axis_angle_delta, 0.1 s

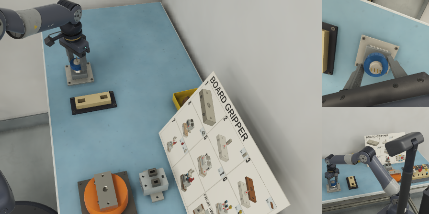R 601 177 60, 0 0 -100, -10 100 0, 60. Camera 139 -646 892, 50 42 -76, 70 -71 7

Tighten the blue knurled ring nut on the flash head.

position: 0.0 0.1 0.0; rotation: 0.00 -0.02 1.00 25.0
